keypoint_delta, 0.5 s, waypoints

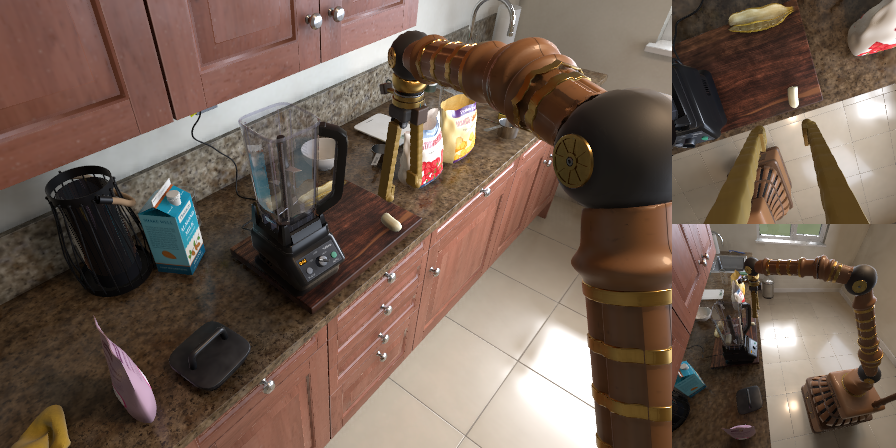R 154 647 925, 1 100 -1, 80 0 60, 70. Camera 860, 0 64 77, 100 1 0

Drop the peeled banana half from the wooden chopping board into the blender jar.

R500591565498499504501499500
